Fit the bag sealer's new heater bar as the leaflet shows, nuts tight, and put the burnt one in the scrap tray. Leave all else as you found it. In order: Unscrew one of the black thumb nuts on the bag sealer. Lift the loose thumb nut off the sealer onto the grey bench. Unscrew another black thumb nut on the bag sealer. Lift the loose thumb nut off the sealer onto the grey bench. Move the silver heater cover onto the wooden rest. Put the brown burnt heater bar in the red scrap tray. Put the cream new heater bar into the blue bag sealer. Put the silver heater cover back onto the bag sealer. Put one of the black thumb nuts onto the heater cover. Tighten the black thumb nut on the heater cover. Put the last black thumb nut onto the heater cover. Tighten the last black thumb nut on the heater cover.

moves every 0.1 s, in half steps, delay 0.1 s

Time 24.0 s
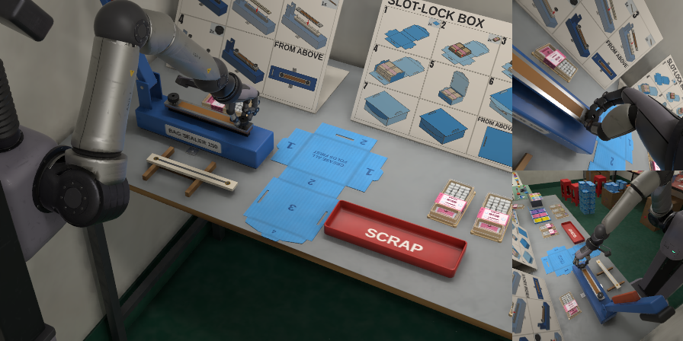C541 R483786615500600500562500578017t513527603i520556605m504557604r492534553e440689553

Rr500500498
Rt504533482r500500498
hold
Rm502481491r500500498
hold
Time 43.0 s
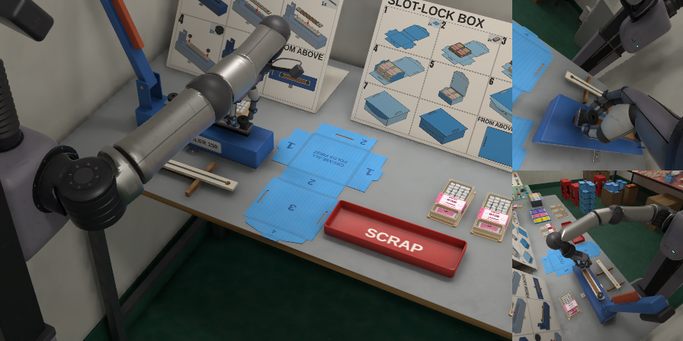C541 R484787615500600500419500441030t514518604i522560605m504560604r492535548e471735565

Rt499499500m501502500r500499505
Ri499501500r500499504
R497498501500514500500r500500503
R497498501500540500500
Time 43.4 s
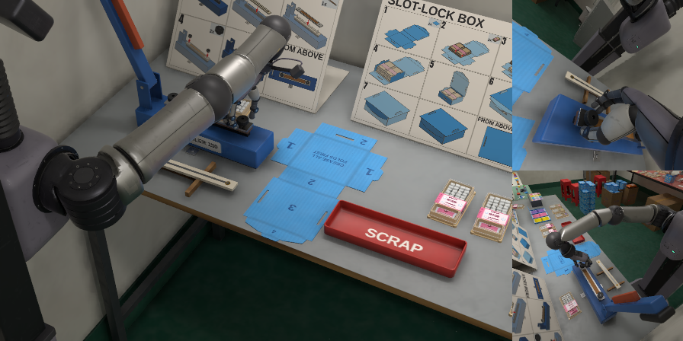C541 R484787615500600500419500441035t513515604i520563605m505563605r492534554e471736565

R497498501500568500500
R496498498500588500500
R496498498500602500500
R496498500500614500500
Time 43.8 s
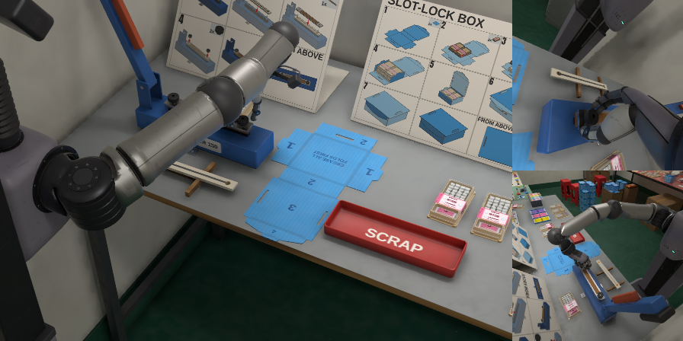C541 R484787615500600500403500475035t513515604i520563605m505563605r492534555e476733559

R497496501500622500500
R496496500502628501500
R496496500502632501500
R495498497502636501500e515442399
